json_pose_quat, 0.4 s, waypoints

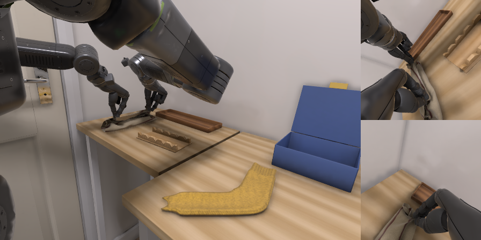R 593 -351 64, 18 16 -97, 68 -74 1, 0, tips 14 40 125, 25 48 125, 6 50 126, -10 43 56, -22 42 51. L 502 -221 64, 20 13 -97, -57 82 0, 0, tips 14 -41 125, 23 -45 124, 7 -48 126, -10 -43 56, -22 -41 51. Base. Camera -242 -285 273, 93 -22 -30, -22 -97 3
{"right": {"position": [0.593, -0.351, 0.064], "rotation": [0.042, -0.924, -0.361, -0.116], "gripper": 0.000, "thumb": [0.014, 0.040, 0.125], "index": [0.025, 0.048, 0.125], "middle": [0.006, 0.050, 0.126], "ring": [-0.010, 0.043, 0.056], "little": [-0.022, 0.042, 0.051]}, "left": {"position": [0.502, -0.221, 0.064], "rotation": [0.115, -0.297, 0.947, 0.035], "gripper": 0.000, "thumb": [0.014, -0.041, 0.125], "index": [0.023, -0.045, 0.124], "middle": [0.007, -0.048, 0.126], "ring": [-0.010, -0.043, 0.056], "little": [-0.022, -0.041, 0.051]}, "base": [0.000, 0.000, 0.000]}

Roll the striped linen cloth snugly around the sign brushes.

{"right": {"position": [0.580, -0.360, 0.070], "rotation": [0.046, -0.923, -0.361, -0.122], "thumb": [0.016, 0.058, 0.119], "index": [0.022, 0.041, 0.122], "middle": [0.005, 0.042, 0.122], "ring": [-0.011, 0.043, 0.056]}, "left": {"position": [0.489, -0.230, 0.071], "thumb": [0.016, -0.059, 0.119], "index": [0.021, -0.040, 0.122], "middle": [0.006, -0.040, 0.121], "little": [-0.021, -0.041, 0.051]}}
